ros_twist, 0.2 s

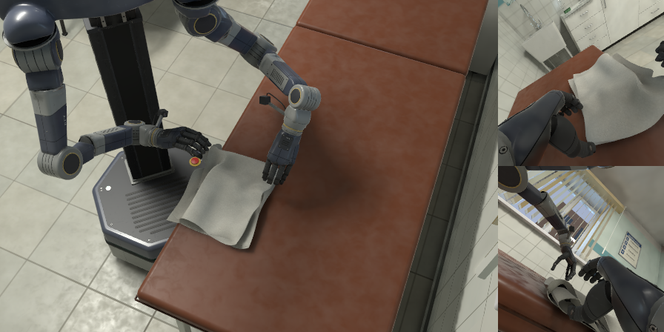R 243 143 749, 65 64 -40, 29 28 91, 60, tips 15 9 124, 21 84 125, 4 84 125, -13 85 122, -28 86 109. L 393 311 773, -9 -10 -99, -73 68 0, 69, tips 15 -5 125, 21 -89 126, 4 -89 125, -13 -90 121, -28 -90 109. Camera 1214 -85 2073, -53 21 -82, 36 93 0

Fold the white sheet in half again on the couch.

right_twist: {linear: {x: -0.040, y: -0.048, z: -0.002}, angular: {x: 0.00, y: 0.00, z: 0.00}}
right_gripper: {position: 0.060}
right_thumb: {thumb_x: 0.000, thumb_y: 0.000, thumb_z: 0.000}
right_index: {index_x: 0.000, index_y: 0.000, index_z: 0.000}
right_middle: {middle_x: 0.000, middle_y: 0.000, middle_z: 0.000}
right_ring: {ring_x: 0.000, ring_y: 0.000, ring_z: 0.000}
right_little: {little_x: 0.000, little_y: 0.000, little_z: 0.000}
left_twist: {linear: {x: 0.019, y: -0.037, z: 0.059}, angular: {x: 0.00, y: 0.00, z: 0.00}}
left_gripper: {position: 0.070}
left_thumb: {thumb_x: 0.000, thumb_y: 0.000, thumb_z: 0.000}
left_index: {index_x: 0.000, index_y: 0.000, index_z: 0.000}
left_middle: {middle_x: 0.000, middle_y: 0.000, middle_z: 0.000}
left_ring: {ring_x: 0.000, ring_y: 0.000, ring_z: 0.000}
left_little: {little_x: 0.000, little_y: 0.000, little_z: 0.000}
